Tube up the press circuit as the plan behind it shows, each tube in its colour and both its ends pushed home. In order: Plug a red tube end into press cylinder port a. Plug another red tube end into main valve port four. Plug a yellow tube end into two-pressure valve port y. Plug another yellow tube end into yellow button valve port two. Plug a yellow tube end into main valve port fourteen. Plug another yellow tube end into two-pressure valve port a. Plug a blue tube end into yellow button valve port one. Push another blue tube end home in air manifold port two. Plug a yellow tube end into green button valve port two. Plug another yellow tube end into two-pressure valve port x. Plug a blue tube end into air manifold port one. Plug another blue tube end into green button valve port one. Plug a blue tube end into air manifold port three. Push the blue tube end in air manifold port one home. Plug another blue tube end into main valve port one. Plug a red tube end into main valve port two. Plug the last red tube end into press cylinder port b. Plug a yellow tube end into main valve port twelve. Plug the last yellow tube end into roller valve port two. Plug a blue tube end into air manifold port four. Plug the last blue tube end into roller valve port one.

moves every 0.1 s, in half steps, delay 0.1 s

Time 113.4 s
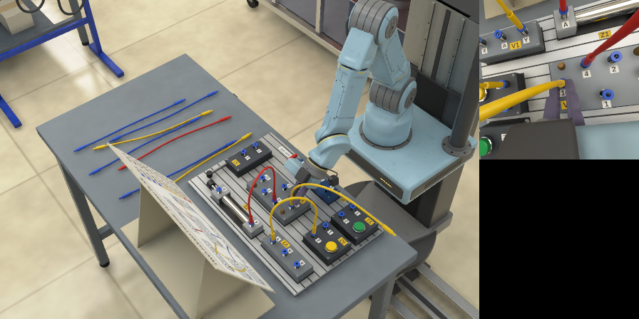C548 R517831511447575461441500581008e567721561

R500504502
R500498502
R500496502
hold
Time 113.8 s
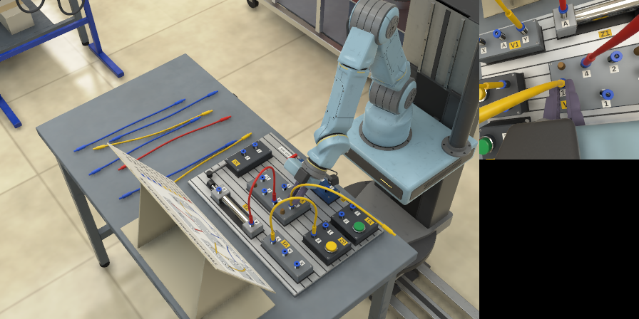C548 R517831511449577462441501581008e568720561

hold
R500494502500500500514
R500494502500500500511
hold
hold
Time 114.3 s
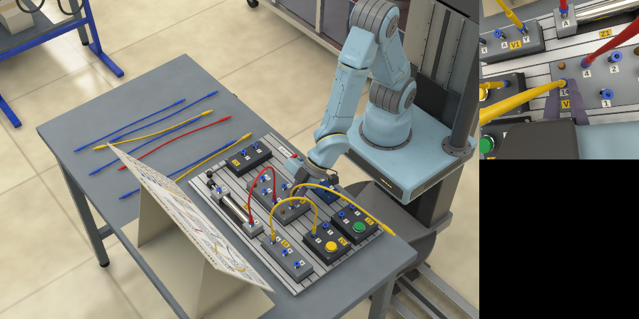C548 R517831511449577462441501581017e568720562

R506492503502502500500
R519476508
R525466512502502498500
R523470512504504496500
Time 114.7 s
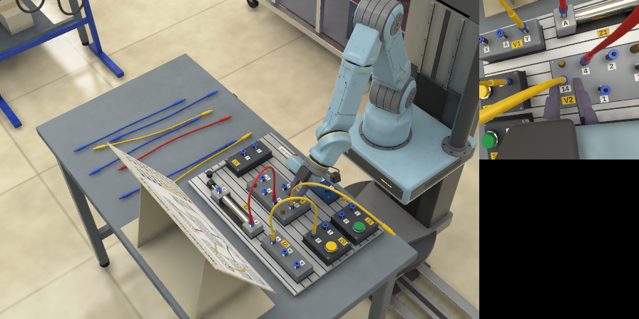C548 R519828512449577463441500581020e572718563

R521478508503504494500
R521478506504504496500e534488517
R519478508504504496500
R521478506
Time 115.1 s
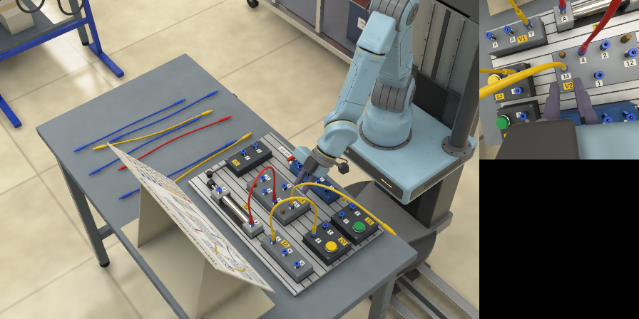C548 R523822514450580466444500583020e581715567

R518482502502502496500e533494507
R514490501504502496500
R512492497502502496500
R512492495e511498505
